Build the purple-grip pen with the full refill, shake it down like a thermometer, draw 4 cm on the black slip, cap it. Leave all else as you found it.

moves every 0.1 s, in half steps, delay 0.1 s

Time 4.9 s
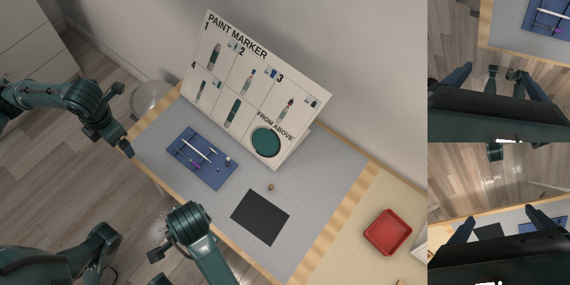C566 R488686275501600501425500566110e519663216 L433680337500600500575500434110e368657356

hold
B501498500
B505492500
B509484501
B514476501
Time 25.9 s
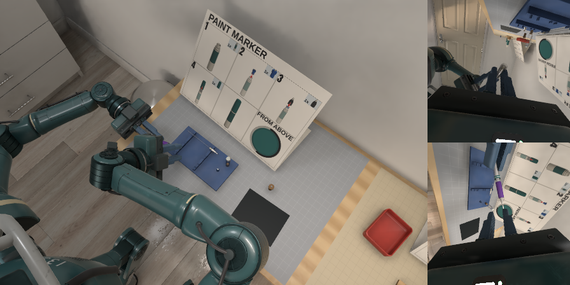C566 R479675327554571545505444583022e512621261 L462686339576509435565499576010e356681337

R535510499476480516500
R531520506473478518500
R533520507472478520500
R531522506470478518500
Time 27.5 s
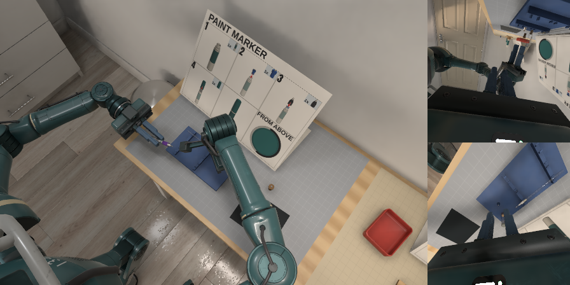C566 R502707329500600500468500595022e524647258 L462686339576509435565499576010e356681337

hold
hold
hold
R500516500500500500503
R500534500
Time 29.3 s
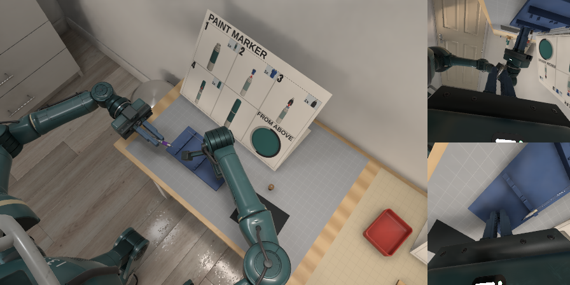C566 R502718329501600500468500595008e524652258 L462686339576509435565499576010e356681337

R497442500506492506500
R492420500511484508500
R484420499516478513500
R479432499520474514500
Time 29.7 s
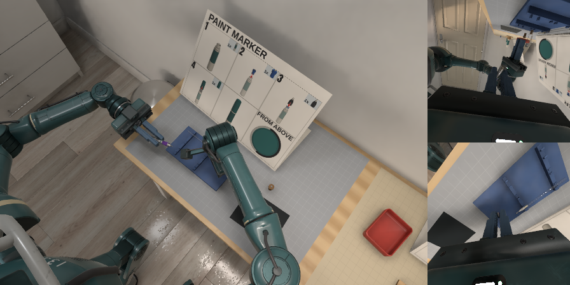C566 R500704329495600508458491590008e528647254 L462686339576509435565499576010e356681337

R477446497521472516500
R475458497521470516500
R472462497521470516500
R470464496523470514500
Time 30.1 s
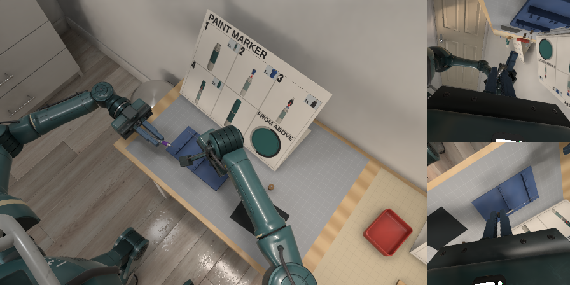C566 R495694328481596521443472577008e533646248 L462686339576509435565499576010e356681337

R470464496523470514500
R473464496524472513500
R472462497527472513500
R470460496528474511500
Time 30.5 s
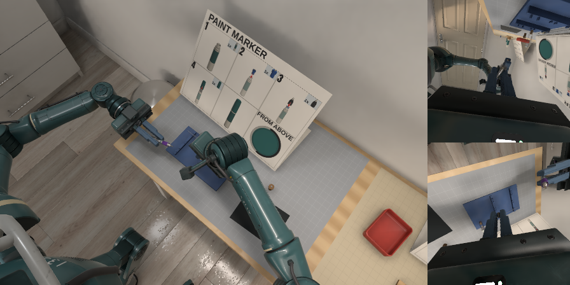C566 R489686327467589532432454557008e537648243 L462686339576509435565499576010e356681337

R470460496530476510500
R472462494530476507500
R473462496530476507500
R472462497531476508500
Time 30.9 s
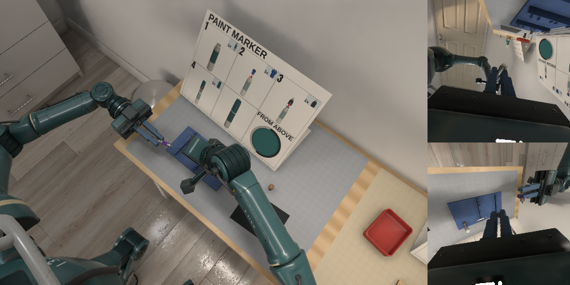C566 R483678326456578543427440533008e540651238 L462686339576509435565499576010e356681337

R469462497530476510500
R467472501528478508500
R467482510525480506500
R473498516517488503500
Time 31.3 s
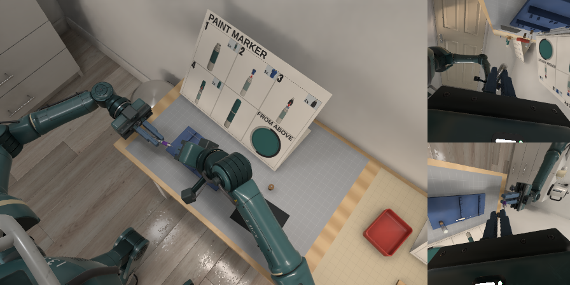C566 R477672327444566550427432507008e540656236 L462686339576509435565499576010e356681337

R480510517507494501500
R490512510503498500500
hold
R500500500
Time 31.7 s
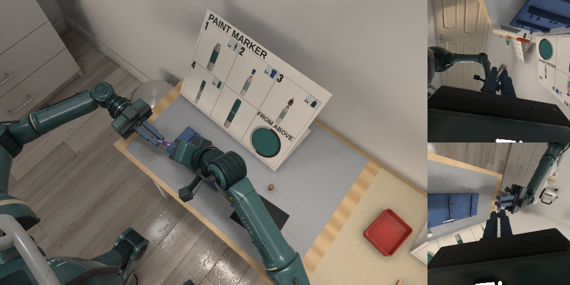C566 R474673329442564551427432503008e539658238 L462686339576509435565499576010e356681337

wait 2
R499500501
R494500503
R492502506
R493504507
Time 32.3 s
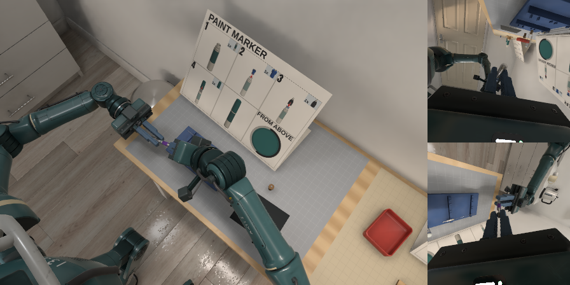C566 R473673330442564551427432503008e539658239 L462686339576509435565499576010e356681337

R496506507
R494508506
R494508506
R494506506
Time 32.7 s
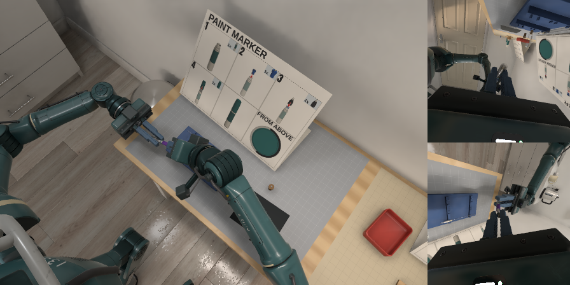C566 R472675331442564551427432503008e538658240 L462686339576509435565499576010e356681337

R494506506
R493506504
R493508504
R493506504
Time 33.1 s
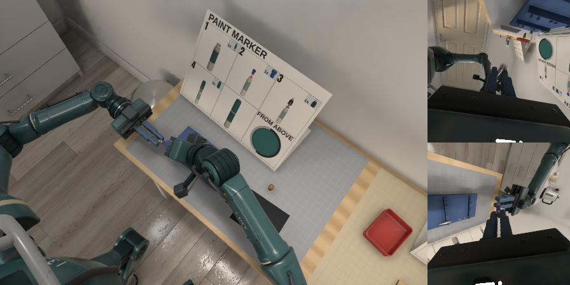C566 R471676332443564551427432503008e537659241 L462686339576509435565499576010e356682337

R500500500 L500500500
hold
hold
hold
